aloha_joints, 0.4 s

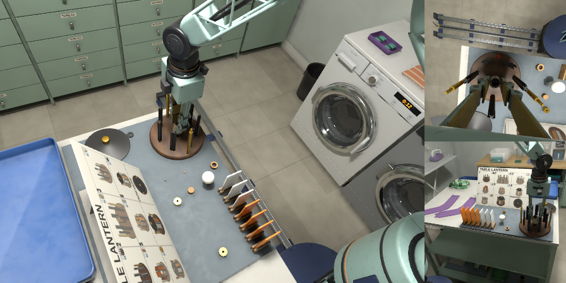R joints 62 48 92 0 41 -62, 424 -752 922, 0 0 -100, 0 100 0, 33. Torso joints 155. Camera 712 -229 1686, -38 -43 -82, -87 48 15
[1.088, 0.830, 1.604, 0.000, 0.710, -1.086, 0.19, 0.155]

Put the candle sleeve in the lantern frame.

[1.089, 0.857, 1.608, 0.000, 0.677, -1.087, 0.17, 0.155]
